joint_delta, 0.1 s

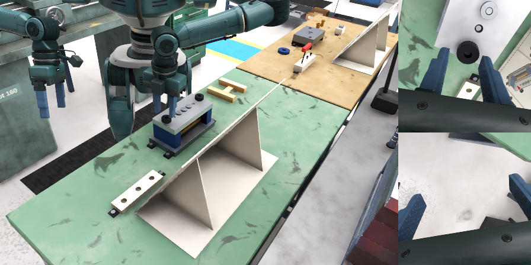R joints 73 61 -85 127 -121 80 -21, 423 -223 146, 35 0 -94, 94 -1 35, 104. L joints 91 30 -103 107 -93 76 -132, 414 85 135, 1 -2 -100, 49 87 -1, 38. Torso joints 481. Base. Camera 1139 121 644, -77 7 -63, 5 100 5

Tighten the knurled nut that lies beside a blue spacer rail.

L518504523541496496588522 B500500500
